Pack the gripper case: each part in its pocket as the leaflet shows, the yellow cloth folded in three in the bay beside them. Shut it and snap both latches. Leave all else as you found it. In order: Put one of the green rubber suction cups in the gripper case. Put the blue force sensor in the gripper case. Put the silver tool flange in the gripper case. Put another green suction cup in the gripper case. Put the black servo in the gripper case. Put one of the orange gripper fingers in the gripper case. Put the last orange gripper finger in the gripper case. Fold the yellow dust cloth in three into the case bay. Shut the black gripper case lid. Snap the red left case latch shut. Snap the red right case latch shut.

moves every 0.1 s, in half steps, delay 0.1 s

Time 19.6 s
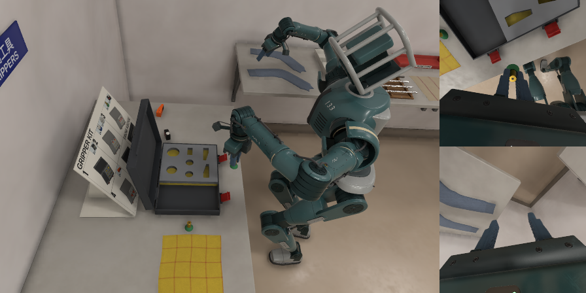C545 R567697601470590530430500429060e646672617 L532712434499600500556500583014e574654372

B546482572
B548482575
B549482577
B549481576
B548482573
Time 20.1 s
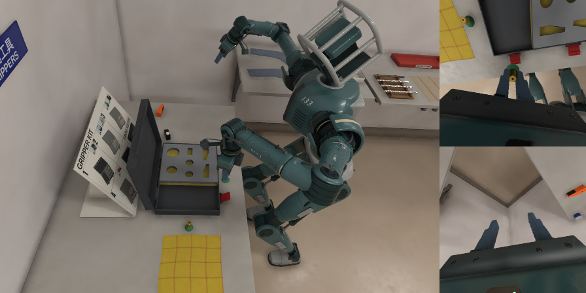C545 R518697589463591521450500414060e584672624 L525712419500600500534500594014e582654368

B545483570
B541484565
B537485558
B531487549
B525490540
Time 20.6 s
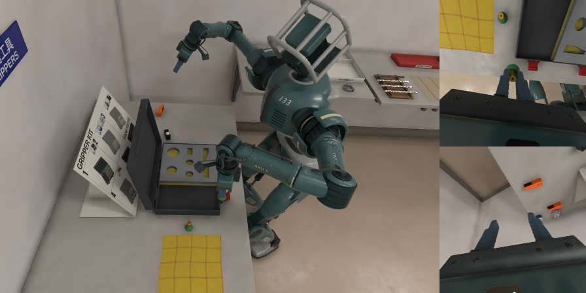C545 R466697560459591510477500403060e526672614 L522712399500600500505500600014e590654367

B518492529
B511495518
B505498507
hold
hold
